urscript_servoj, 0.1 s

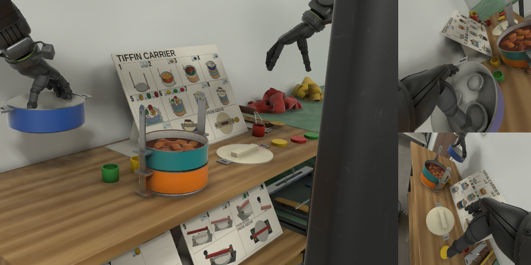R joints 45 44 -53 92 83 -64 -42, 517 -155 242, 0 0 -100, 28 96 0, 81, tips 13 -10 103, 18 89 104, 3 89 105, -11 90 102, -24 88 86. L joints 18 86 -57 95 119 -20 -49, 408 435 178, -1 -5 -100, -88 47 -1, 81, tips 2 24 93, 17 -110 90, 4 -111 91, -10 -111 87, -26 -105 69. Torso joints 938. Base. Camera -537 379 414, 92 -26 -29, -26 -96 3
servoj([0.7800, 0.7649, -0.9253, 1.6015, 1.4441, -1.1090, -0.7344]) # right
rq_move(0) # right
set_thumb([0.013, -0.010, 0.103]) # right
set_index([0.018, 0.089, 0.104]) # right
set_middle([0.003, 0.089, 0.105]) # right
set_ring([-0.011, 0.090, 0.102]) # right
set_little([-0.024, 0.088, 0.086]) # right
servoj([0.3143, 1.4933, -0.9924, 1.6588, 2.0752, -0.3511, -0.8508]) # left
rq_move(0) # left
set_thumb([0.002, 0.024, 0.093]) # left
set_index([0.017, -0.110, 0.090]) # left
set_middle([0.004, -0.111, 0.091]) # left
set_ring([-0.010, -0.111, 0.087]) # left
set_little([-0.026, -0.105, 0.069]) # left
set_torso([0.938])
set_base([0.000, 0.000, 0.0000])

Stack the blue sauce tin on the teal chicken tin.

servoj([0.7793, 0.7657, -0.9249, 1.6021, 1.4447, -1.1084, -0.7349]) # right
servoj([0.3808, 1.4927, -1.0151, 1.7739, 1.7505, -0.3489, -0.4917]) # left
set_thumb([0.011, 0.050, 0.064]) # left
set_index([0.024, -0.120, 0.081]) # left
set_middle([0.004, -0.121, 0.084]) # left
set_ring([-0.017, -0.123, 0.076]) # left
set_little([-0.026, -0.106, 0.069]) # left
set_base([0.000, 0.000, -0.0002])
